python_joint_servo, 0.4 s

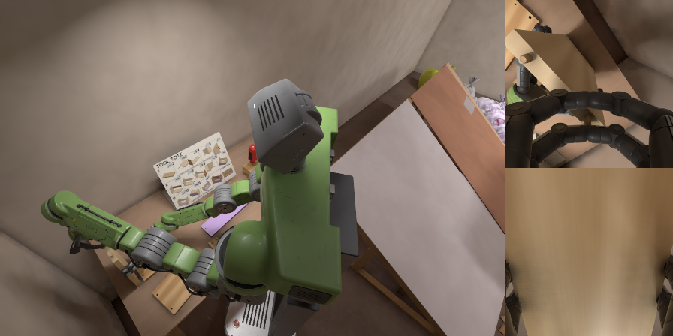R joints -16 12 36 17 132 -59 159, 631 141 184, 51 86 3, -86 51 0, 126, tips 18 -76 144, 18 76 144, -18 75 145, -18 -76 144. L joints -6 40 45 22 50 -134 -105, 663 131 294, 2 -1 -100, 95 32 2, 0, tips 18 5 130, 18 -5 130, -18 -6 128, -18 5 128. Torso joints 808. Base. Camera 42 391 1158, 13 -67 -74, -97 -23 3
right.servo_j([-0.282, 0.206, 0.621, 0.290, 2.311, -1.023, 2.778])
right.gripper.move(0.126)
right.move_thumb(0.018, -0.076, 0.144)
right.move_index(0.018, 0.076, 0.144)
right.move_middle(-0.018, 0.075, 0.145)
right.move_ring(-0.018, -0.076, 0.144)
left.servo_j([-0.109, 0.704, 0.788, 0.378, 0.881, -2.345, -1.828])
left.gripper.move(0.000)
left.move_thumb(0.018, 0.005, 0.130)
left.move_index(0.018, -0.005, 0.130)
left.move_middle(-0.018, -0.006, 0.128)
left.move_ring(-0.018, 0.005, 0.128)
torso.move(0.808)
base.move(0.000, 0.000, 0.000)

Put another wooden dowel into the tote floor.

right.servo_j([-0.282, 0.215, 0.611, 0.286, 2.313, -1.020, 2.775])
right.gripper.move(0.121)
right.move_thumb(0.018, -0.054, 0.150)
right.move_index(0.018, 0.047, 0.151)
right.move_middle(-0.018, 0.032, 0.152)
right.move_ring(-0.018, -0.038, 0.153)
left.servo_j([-0.113, 0.716, 0.694, 0.397, 0.822, -2.272, -1.872])
left.move_thumb(0.018, -0.015, 0.112)
left.move_index(0.018, 0.025, 0.101)
left.move_middle(-0.018, 0.026, 0.102)
left.move_ring(-0.018, -0.025, 0.104)
torso.move(0.807)
